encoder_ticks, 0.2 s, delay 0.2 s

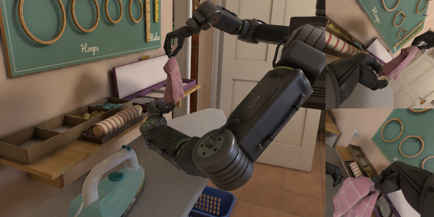R joints 92 35 -76 112 60 -68 49, 537 -12 1238, 21 13 -97, 82 51 25, 0, tips 12 33 104, 19 42 105, 3 41 105, -11 38 102, -24 40 92. L joints 25 48 -46 97 160 -31 -19, 493 90 1079, -20 -98 6, -98 20 -4, 27, tips 13 -20 104, 18 -59 105, 3 -59 105, -11 -60 102, -23 -61 92. Torso joints 835. Base. Camera 37 911 1366, 48 -82 -30, -87 -50 0
3095,2450,1187,3322,2728,1279,2608,0,12,33,104,19,42,105,3,41,105,-11,38,102,-24,40,92,2336,2595,1525,3151,3866,1692,1830,27,13,-20,104,18,-59,105,3,-59,105,-11,-60,102,-23,-61,92,835,0,0,2048

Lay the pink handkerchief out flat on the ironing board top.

3095,2450,1186,3322,2728,1279,2608,0,14,48,98,17,33,102,4,37,103,-11,38,102,-24,40,92,2255,2473,1616,3153,3813,1723,1882,27,13,-20,105,18,-59,105,3,-59,105,-11,-60,102,-23,-61,92,835,0,0,2048
